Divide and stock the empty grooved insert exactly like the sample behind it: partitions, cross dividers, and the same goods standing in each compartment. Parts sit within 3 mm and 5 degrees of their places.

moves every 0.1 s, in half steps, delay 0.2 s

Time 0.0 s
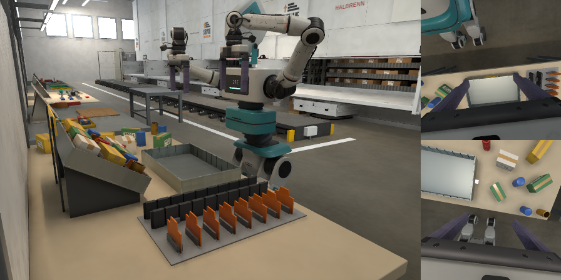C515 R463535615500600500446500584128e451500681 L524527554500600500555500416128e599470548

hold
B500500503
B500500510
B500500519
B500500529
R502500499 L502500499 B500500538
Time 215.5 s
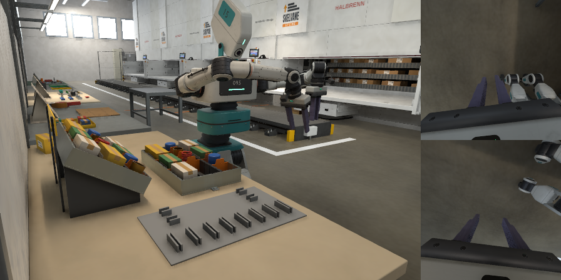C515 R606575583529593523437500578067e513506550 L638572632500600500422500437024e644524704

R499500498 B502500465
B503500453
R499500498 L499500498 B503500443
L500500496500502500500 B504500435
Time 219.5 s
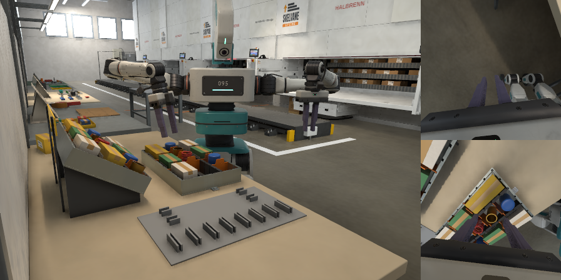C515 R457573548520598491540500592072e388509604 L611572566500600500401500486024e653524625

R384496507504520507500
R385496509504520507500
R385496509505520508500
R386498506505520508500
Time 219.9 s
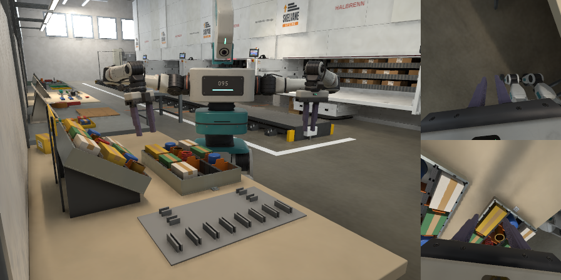C515 R432573550514599491553500585072e381517618 L611572566500600500401500486024e653524625

R386498506504520507500
R384496507504520507500
R385496509505520508500
R385496509505520508500
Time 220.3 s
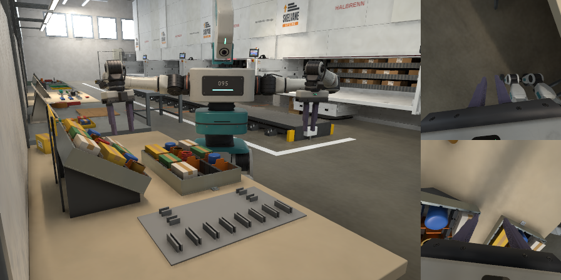C515 R404572552509599493567500575072e379525627 L611572566500600500401500486024e653524625

R385498509506520506500
R385498509506520506500
R385496509506520506500
R387496508506520506500
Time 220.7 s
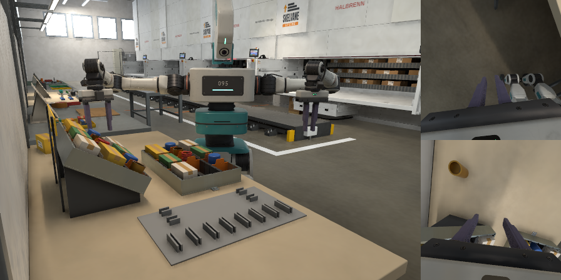C515 R382572554505600496576499565072e379526629 L611572566500600500401500486024e653524625

R387498508504516507500e505480478
R388508507503512505500e506474475 Le498496501
R393520506500508504500e508478471
R418538505
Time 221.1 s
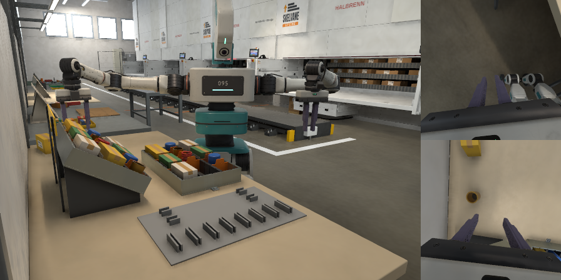C515 R357571556502600499584499554072e379523625 L611572566500600500401500486024e653524625

R444548502
R471540499
R490526499
R499514498
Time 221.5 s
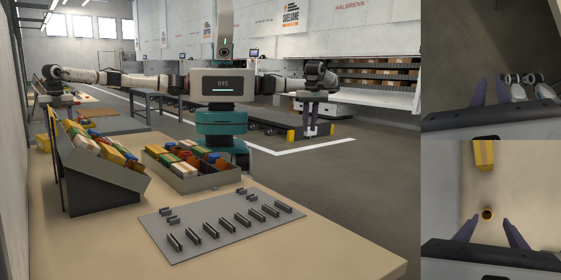C515 R339579557501600500586499551072e380520620 L611572566500600500401500486024e653525625

hold
R500502500
hold
hold
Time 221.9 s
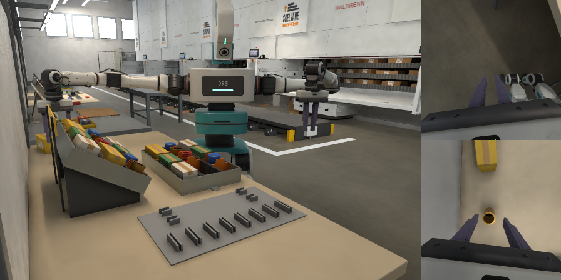C515 R338583557500600500586500551072e380521620 L611572566500600500401500486024e653525625

hold
R498510494
R498520489
R498532489
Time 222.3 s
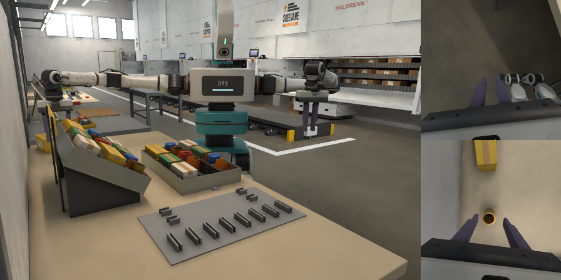C515 R338583557500600499586500551072e380521620 L611572567500600500401500486024e653525625

R497540492
R498534497
R500522500
R502510499500500500500
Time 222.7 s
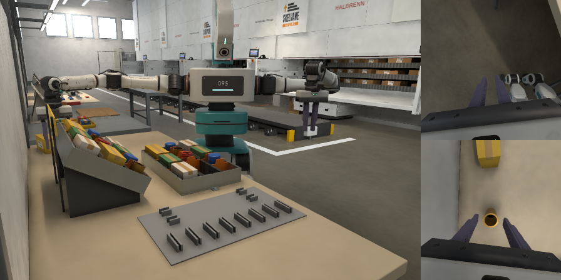C515 R338591555500600500586500551072e381522617 L611572566500600500401500486024e653525625

hold
hold
R500500500500500500460
R500500500500500500460
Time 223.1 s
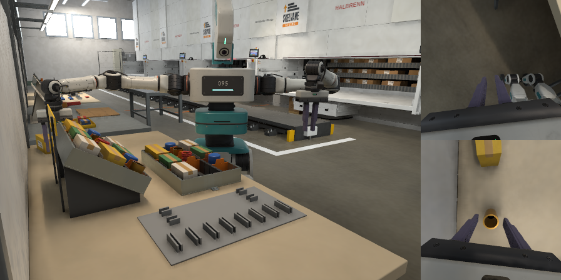C515 R338593555500600500586500551072e381522617 L611572566500600500401500486024e653525625

R500500500500500500460
R500500500500500500460
R500500500500500500460
R500500500500500500490
R500496500500500500490
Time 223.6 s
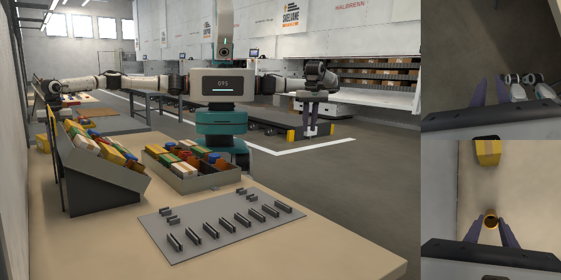C515 R338593555500600500586500551043e381522617 L611572566500600500401500486024e653525625

R500482500500500500490
R500462500
R502432499
R502406499
R504392500
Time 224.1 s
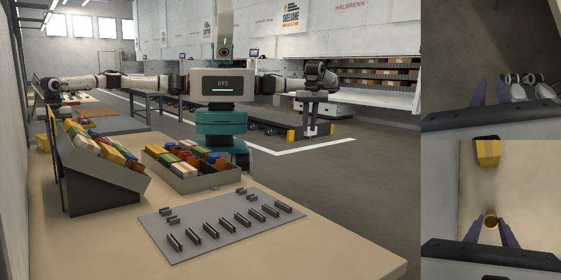C515 R338587555500600500586500551043e381521617 L610572566500600500401500486024e653525625

R511392498
R530402491
R553412483
R576432478
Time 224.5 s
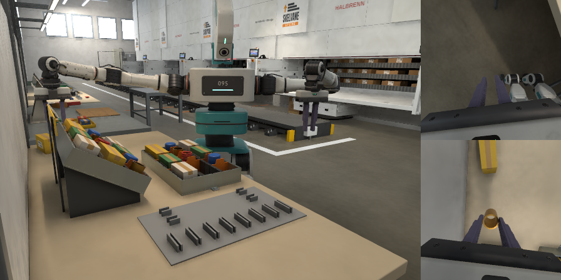C515 R339567555500600500586500551043e382516614 L610572566500600500401500486024e653525625

R591450476e502486506
R599468473e502488506
R604480470
R606492469
